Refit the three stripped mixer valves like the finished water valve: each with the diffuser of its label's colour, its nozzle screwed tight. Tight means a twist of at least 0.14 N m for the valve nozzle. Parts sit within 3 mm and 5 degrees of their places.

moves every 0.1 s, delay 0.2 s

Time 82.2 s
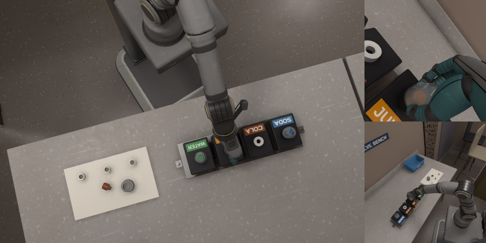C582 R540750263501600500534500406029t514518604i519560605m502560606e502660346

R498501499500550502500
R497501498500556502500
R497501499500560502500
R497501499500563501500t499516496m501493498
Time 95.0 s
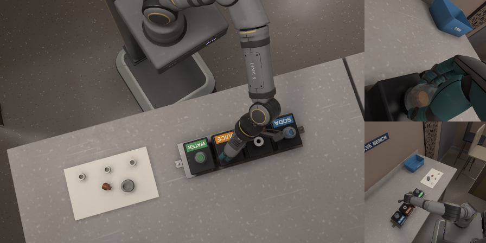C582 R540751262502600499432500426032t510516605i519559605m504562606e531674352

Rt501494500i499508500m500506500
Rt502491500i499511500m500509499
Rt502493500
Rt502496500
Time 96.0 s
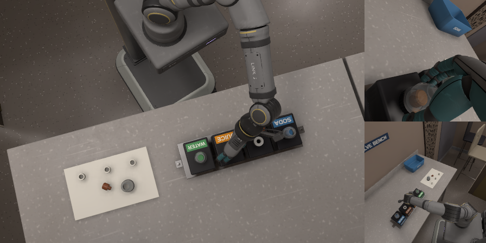C582 R539751262501600499432500427053t512506605i518572605m503572605e532674352

R500497499
R500489499
R499479500
R498469500500500499500
R494461499499499498500
R484457496497497496500
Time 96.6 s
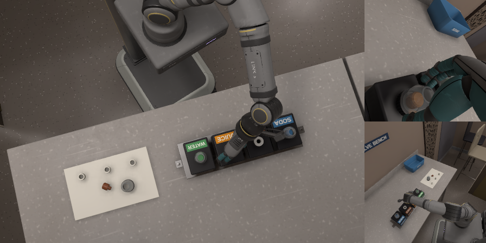C582 R540748262501600499432500427053t512506605i518572605m503572605e530673353

R469460494496497494500
R454473491495496492500
R444487489495496491500
R439497488494495491500
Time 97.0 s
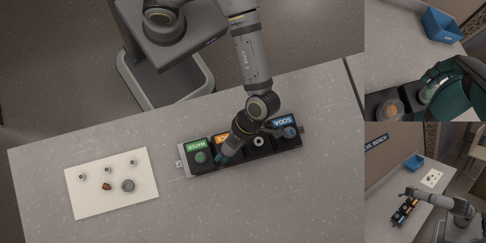C582 R534732261506600496434501425053t512506605i518572605m503572605e521665356

R438500488494495491500t500504500i500496500m500496500
R439501488494495491500t500505500i500495500m500495500
R439501488494496491500m500495500
R439501488495496491500t500504500i500496500m500496500
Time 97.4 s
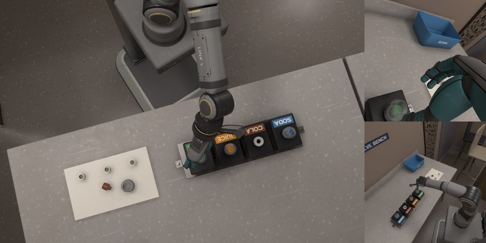C582 R513729257518598490439503421052t512507605i518571605m503571605e504658357

R439500488495496491500t501500500i500499500m500499500
R440500487494496491500t500505500i500496500m500498500
R440500487494495492500t500502500i500499500
R439500487493495491500t500504500i500497500m500498500
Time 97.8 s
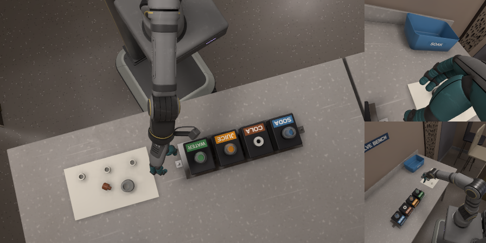C582 R490730252531594485444505417042t513511605i518566605m503566605e492656355

R438500487493495491500t500501500i499500500m500499500
R437500487493496491500
R437500487493496491500i500501500
R438501488493495491500m500501500
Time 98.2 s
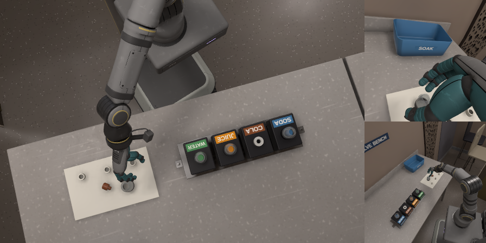C582 R468730248543588480450505413037t513514605i518564605m503564605e490658346

R439504488493495491500
R442513489493496491500
R447524490494496491500
R461538492494496491500
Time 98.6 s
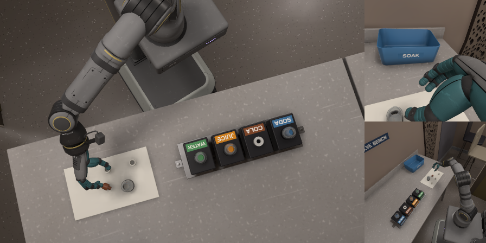C582 R445730243554581476456503410038t513514605i518565606m503565605e481666330

R475547495495497492500e468539477
R488548498496499495500
R496543499
R500533500499500500500
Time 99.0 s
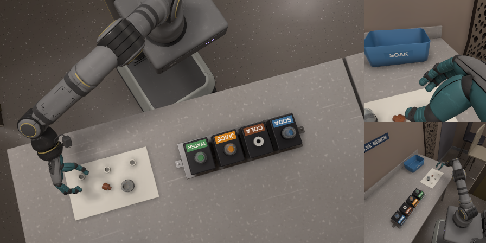C582 R429742239565572474462501408038t513514605i518565606m503565605e466681318

R501524500
R500512500
hold
R501500499
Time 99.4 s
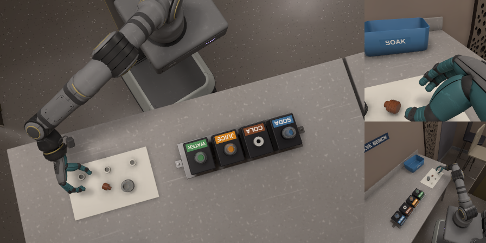C582 R428756239566570473462500407038t513514605i518565606m503565605e463688315

hold
hold
hold
R506502498
R511504495
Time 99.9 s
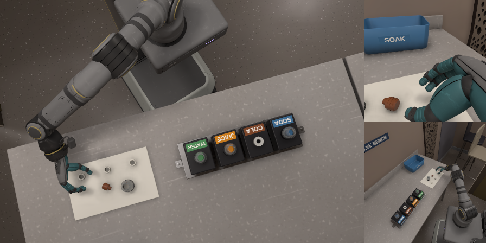C582 R428757239566570473462500407038t513514605i518565606m503565605e462689315

R516507493500499499500
R518509492
R519512491
R519513491
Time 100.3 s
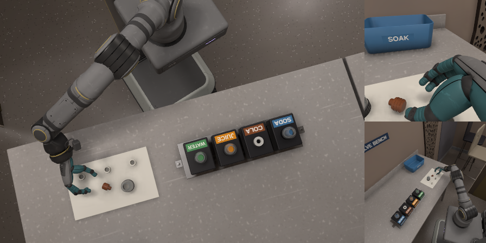C582 R432759237567570474463500407038t513514605i518565606m503565605e464689314

R516514493
R512514496
R508512497
R505509498
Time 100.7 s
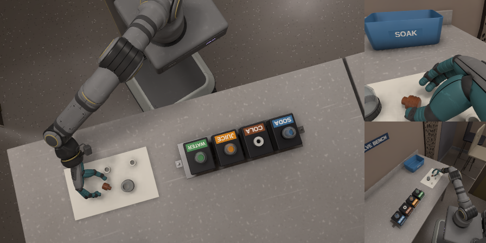C582 R438764234567570474463500407038t513514605i518565606m503565605e466690313

R503505499
hold
hold
Rt500503500i500497500m500497500
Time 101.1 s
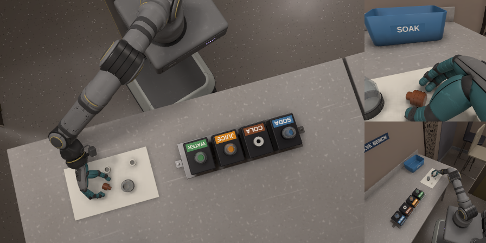C582 R440767234567570474463500407038t513514605i518565606m503565605e466691312

Rt500505500i500495500m500495500
Rt500505500i500495500
Rt500505500i500494500m500495500
Rt500505500i500494500m500495500
Rt500505500i500494500m500495500
Rt500505500i500494500m500495500
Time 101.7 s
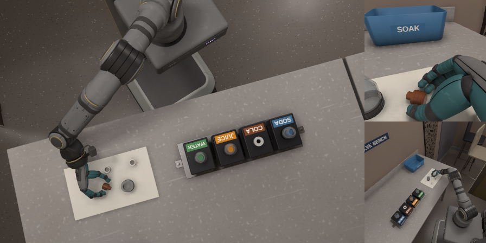C582 R440767234567570474463500407028t513519605i518559606m503560605e466691312

Rt500505500i500494500m500495500
Rt500505500m500495500
Rt500502499i500497499m500499500
Rt500506498i500496498m500499499
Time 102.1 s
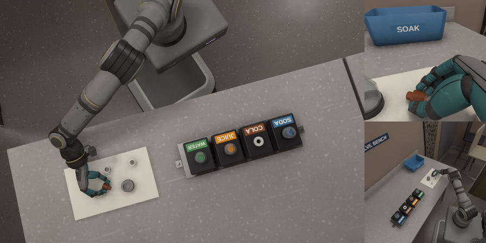C582 R440767234567570474463500407017t513524605i518553606m503554605e466691312

Rt500511497i499493498m500498499
Rt501513496i499492497m500497498
hold
Rm500496498
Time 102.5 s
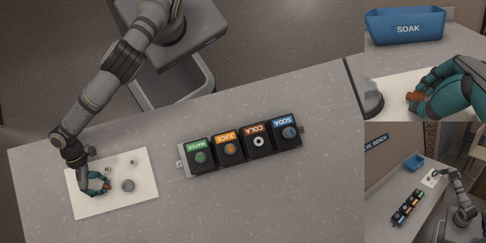C582 R440767234567570474463500407016t513525605i518552605m503554605e466691312

Ri500492498
hold
hold
hold
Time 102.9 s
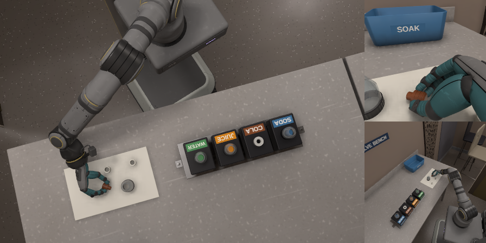C582 R440767234567570474463500407015t513526604i518552605m503554605e466691312

hold
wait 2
R500491499
R500481499
R501468500
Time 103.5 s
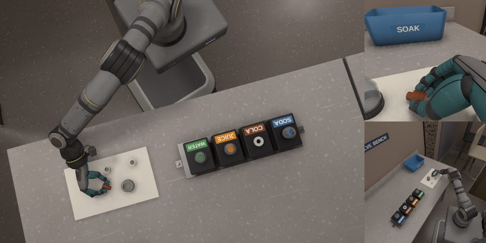C582 R440767234567570474463500407015t513526604i518552606m503554605e466691312

R501458500500500501500
R503447500500498504500e515474512
R506441501500497508500e520471515
R515441503500495513500
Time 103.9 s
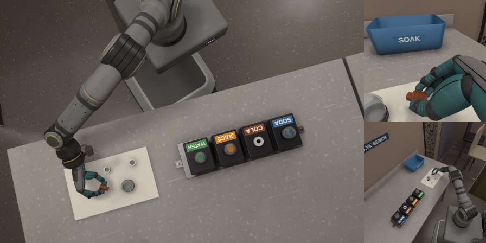C582 R440757234566570474463500407014t513526604i518551606m503554605e468685314

R524446506500494517500
R536457509500493519500
R545469512500492520500
R552481513501492520500
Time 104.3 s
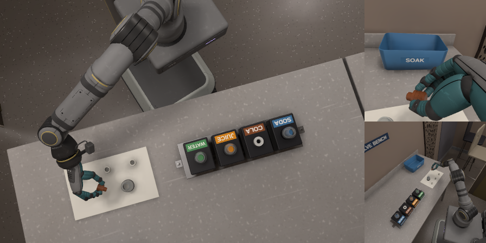C582 R445736235556579477468495405014t513526604i518551606m503554605e477673322

R555490514501492520500
R557495515501492520500
R557498515500492519500
R557499516501493519500
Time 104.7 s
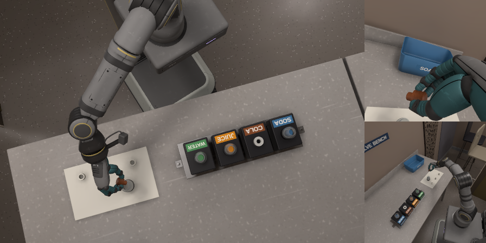C582 R462727240536592481480488403014t513526604i518551606m503554605e488662337

R556500515501493520500
R553499514501493519500t500511497i499491497
R549500512500493517500
R548500512500493516500
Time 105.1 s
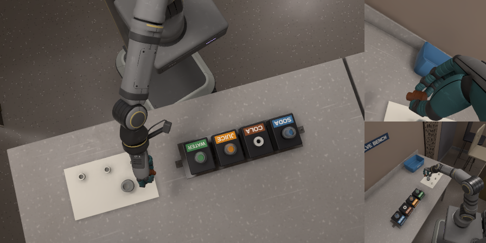C582 R483727246513598484492485401014t513526604i518551606m503554605e491657351

R549500513500493517500
R550499513500494518500
R552499514500494519500
R554500514500493519500e525503502
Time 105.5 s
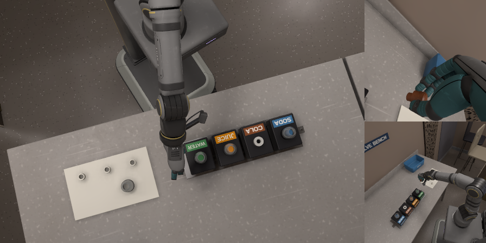C582 R501727252493599484505485401014t513525604i518551606m503554605e491656357

R556500515500493520500
R557500516500493520500
R557501516500493520500
R557502516500492520500
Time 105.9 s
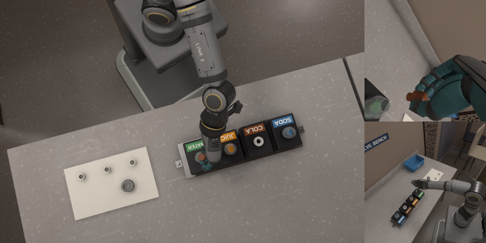C582 R521727257470594483517488402014t513525604i518551606m503554605e499657357

R557502516500492520500
R557504516500493519500
R556511516500494516500
R551520514500495513500
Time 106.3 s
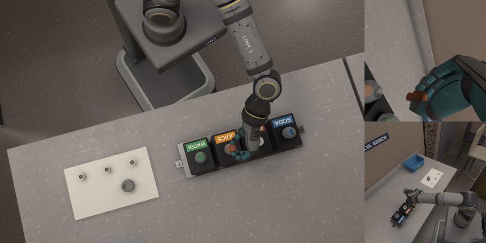C582 R542727263448583478529493405014t513525604i518551606m503554605e515661359

R537529510500497508500
R522534506
R510531502
R503523500
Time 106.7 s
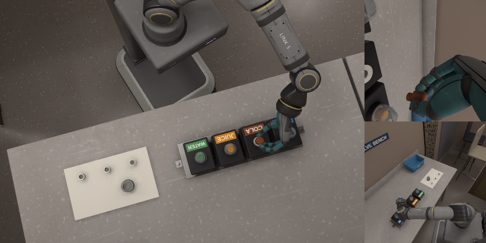C582 R560733269435572475536499407014t512525604i518551606m503554605e530671359

R500512499
hold
hold
hold
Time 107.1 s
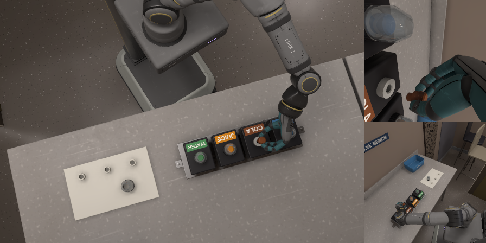C582 R563743269435571474536499407014t512525604i518551606m503554605e534675358

hold
R499500500
R498500499
hold
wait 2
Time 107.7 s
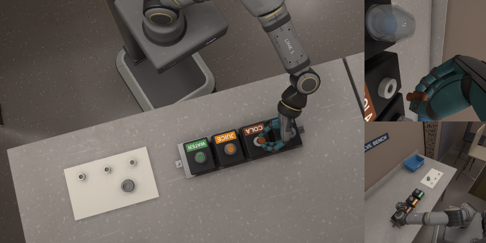C582 R563743269435572474536499407014t512525604i518551606m503554605e534675358

hold
R500501500500500499500t502511497m501496499
R500503500500500498500
R500505500500500498500
R500505500500500497500
R501505500499500497500
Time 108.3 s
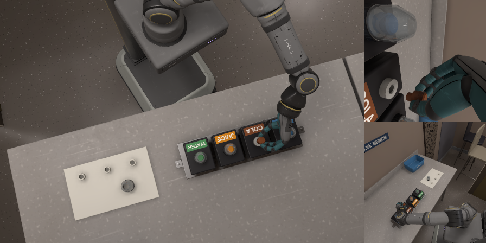C582 R563744269436572474536499407015t513525604i518551606m504554605e534675358

R501505500499500497500
R500506500499500497500
R500506500500500497500
R500505500
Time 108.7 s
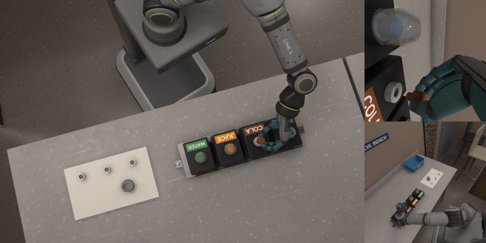C582 R564746270439574474536497407015t513525604i518551606m504554605e535675359

R500505499
R500506499
R500506499
R500505500
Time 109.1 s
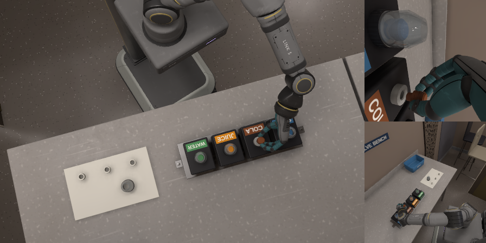C582 R564748270440576474536496407014t513525604i518551606m504554605e535676359

R499504500
R499504500
R499504499
R499503499
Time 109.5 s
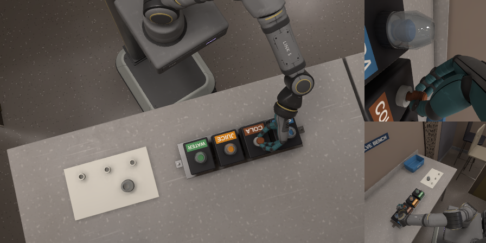C582 R564750270440576474536496407014t513525604i518551606m504554605e536677359

R499502499
hold
hold
R500500500
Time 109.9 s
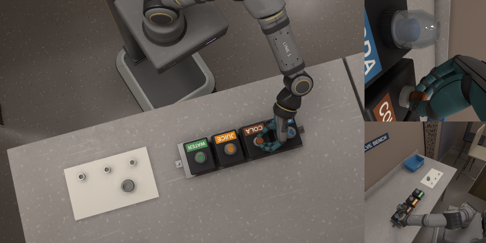C582 R564751270440576474536496407014t513525604i518551606m504554605e536677359

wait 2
Rt501507498i499494498m500497499
Rt500502500i500499500m500499500
R499499500t500499500i500501500m500501500
Rt500499500i500502500m500502500
Rt500498500i500502500m500502500
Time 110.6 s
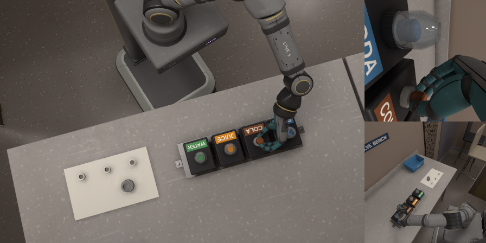C582 R564751270440576474536496407015t513525605i518551606m504554605e536677359

Rt500498500i500502500m500503500
R499500499t500494500i500508500m500506500
Rt500491500i500511500m500509500
Rm500507500
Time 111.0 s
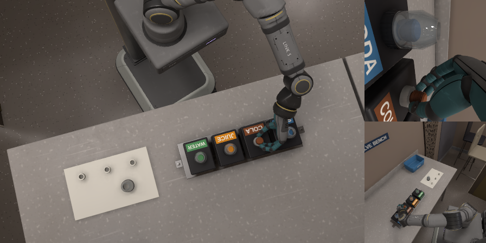C582 R564751270440576474536496407020t513523605i518554606m504556605e536677359

Ri500505499
hold
hold
hold
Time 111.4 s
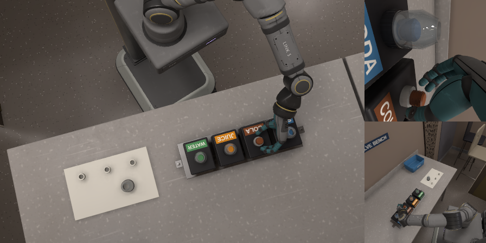C582 R564751270440576474536496407037t513515605i518564606m504565605e536677359

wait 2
R499499499
R499497499
R499493499
R499488500
R500484500
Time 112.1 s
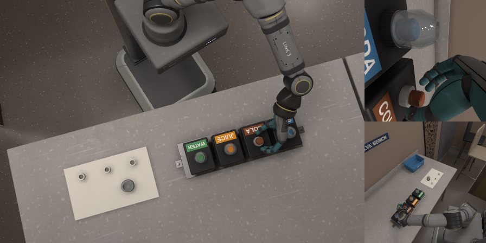C582 R564751270440576474536496407038t513514605i518565605m504565605e536677359

R499483499500500498500
R498487499503499493500
R497491498505499488500
R496494498507500485500
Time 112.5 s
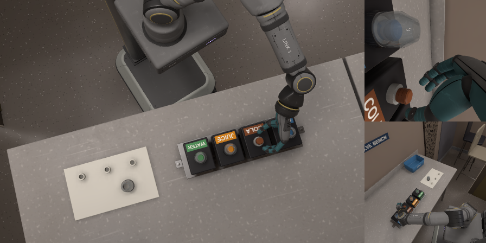C582 R564745270442577474536495407038t513514605i518565605m504565605e534675359

R497495498508500483500
R497496498508500483500
R496496498508499483500
R496496498508499483500
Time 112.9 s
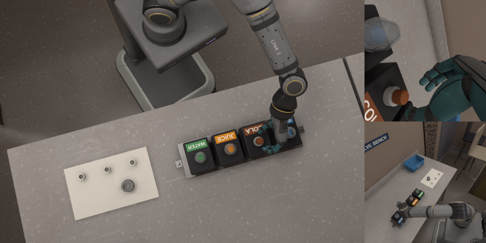C582 R563743270458589481536497407038t513514605i518565605m504565605e527669357

R496496498508499483500
R497496498508500483500
R497495498508500483500
R497495498508500484500
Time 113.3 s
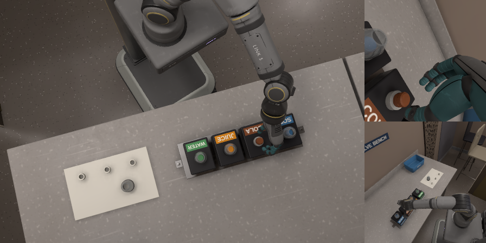C582 R563742269479597490536498407038t513514605i518565605m504565605e518664354

R497495498507500486500
R497497498504500491500
hold
hold
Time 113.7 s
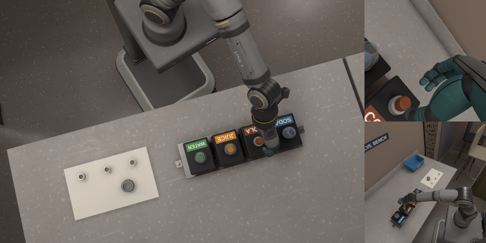C582 R563741269498600500536500407038t513514605i518565605m504565605e511661351

R500500500
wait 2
R500506500
R500513500
R500520499
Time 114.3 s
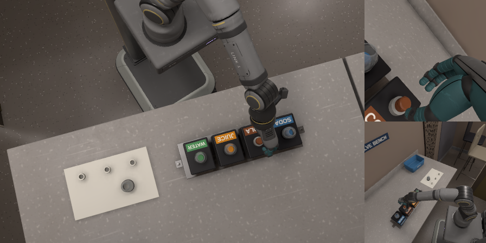C582 R562741269500600500536500407038t513514605i518565605m504565605e510661351

R499521499t500505500i500498500m500497500
R499519499t500507500i500496500m500495500
R499514500i500496500m500495500
R500508500t500505500i500496500m500495500
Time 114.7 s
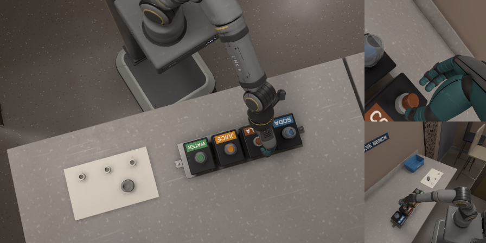C582 R563747269500600500536500407037t513515605i518565605m504564605e512662349

Rt500505500i500496500m500495500
Rt500505500i500496500m500495500
Rt500504500i500496500m500494500
R499500499t500505500i500496500m500494500
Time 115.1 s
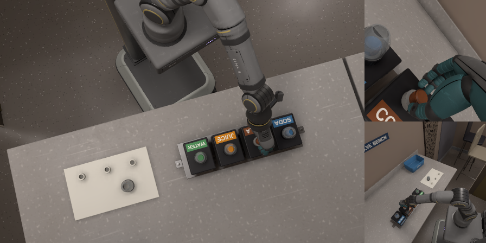C582 R563751269500600500536500407024t513522605i518560605m504558605e514663349

Rt499500500i500496501m500494500
Ri500496500m500500499
Ri500495500
Ri500494499
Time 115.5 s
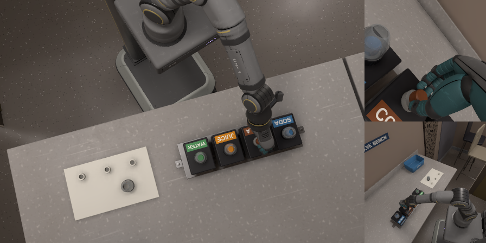C582 R563751269500600500536500407017t513524605i518555605m504553606e514663348

Rt500504499i500499500m500498500
Rt501509498i500497499m500497500
Rt501511497i499496498m500496499
Ri499495498
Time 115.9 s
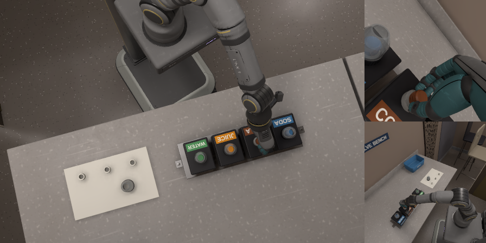C582 R563751269500600500536500407017t512523605i518552606m504553605e514663348

R500501500t501513496i499492497m500495498
R500503499t501515495i499490497
R500504499t501515495m500494498
R499505499t501516495i500489497
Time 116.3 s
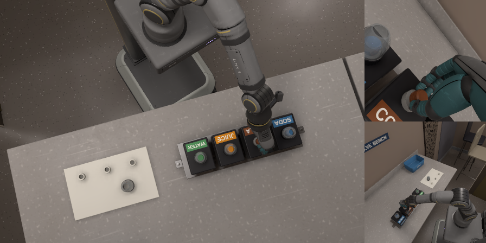C582 R563751269500600500536500407014t513526604i518552605m503553605e514663348

R499507499t502519494i500488496m500494498
R499508500t502521492i500487495m501493497
R499509500t502522492
hold
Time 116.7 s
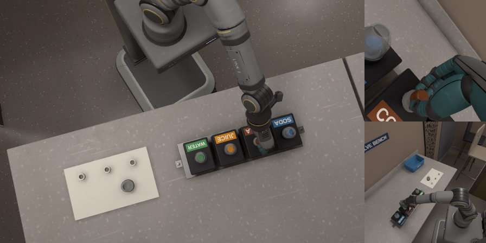C582 R563751269500600499536499407013t513526604i518551605m503552605e514663348

R499507500i498488495
R499503499
R499500499
R499497499
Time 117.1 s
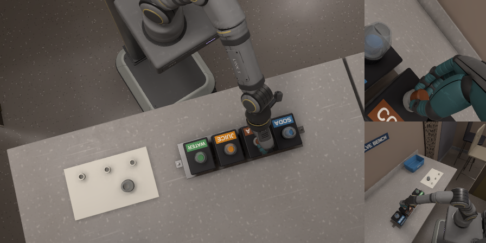C582 R563752269500600499536499407013t513526604i519550605m504551605e514663348

R499496499
hold
hold
Rt501517495i499490497m500495498
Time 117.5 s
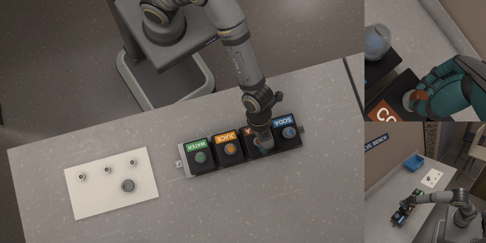C582 R563751269500600500536500407013t513526604i518551605m504552605e514663348

R499498500t500506498i500497499m500498499
Rt500499500i500501500m500501500
Rt500499500m500501500
Rt500498500i500501500m500502500
R500498499t500498500i500502500m500502500
R500491499t500495500i500505500m500505500
